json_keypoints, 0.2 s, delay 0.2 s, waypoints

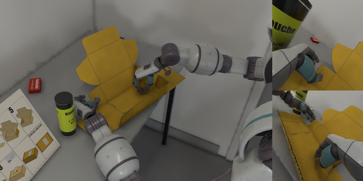R 678 -299 835, 0 0 -100, 94 34 0, 0, tips 22 50 152, 30 67 154, 6 68 154. L 858 -81 857, 22 -92 -34, -95 -28 14, 45, tips 22 -25 153, 29 -90 154, 6 -91 154. Base. Camera 204 752 1810, 33 -69 -65, -88 -47 4
{"right": {"points": [677.9, -299.5, 955.5, 668.3, -302.9, 835.5, 687.1, -296.1, 835.5], "thumb": [21.8, 49.7, 151.9], "index": [29.8, 67.1, 153.7], "middle": [5.9, 67.8, 153.8]}, "left": {"points": [832.4, 28.5, 897.5, 827.6, -90.4, 861.6, 889.3, -72.4, 852.5], "thumb": [21.5, -25.1, 153.3], "index": [29.4, -90.1, 154.2], "middle": [5.7, -90.7, 154.3]}, "base": [0.0, 0.0, 0.000]}

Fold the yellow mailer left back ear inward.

{"right": {"points": [678.1, -299.6, 933.5, 666.9, -303.4, 813.5, 688.5, -295.6, 813.5], "thumb": [21.1, 46.0, 153.0], "index": [29.5, 69.6, 154.8], "middle": [5.8, 69.6, 154.1]}, "left": {"points": [831.5, 28.6, 897.4, 826.2, -90.5, 861.6, 888.9, -72.2, 852.3], "thumb": [21.3, -24.5, 153.2], "index": [29.4, -89.7, 154.3], "middle": [5.7, -90.9, 154.0]}, "base": [-0.3, -0.2, 0.000]}
